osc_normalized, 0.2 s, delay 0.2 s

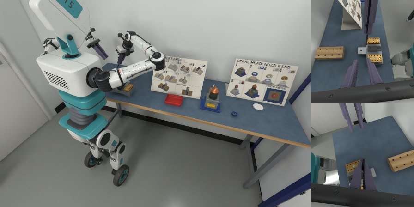R 412 -27 243, 0 54 -84, 96 -24 -16, 6. L 411 116 258, 12 -59 -80, -96 -28 7, 28. Base. Camera -410 -799 779, 65 36 -67, 48 -88 0

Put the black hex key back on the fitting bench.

[-0.003, 0.002, -0.001, 0.002, 0.399, -0.518, 0.99, 0.020, -0.165, -0.013, -0.145, -0.071, -0.161, 0.57, 0.000, 0.000, 0.000]
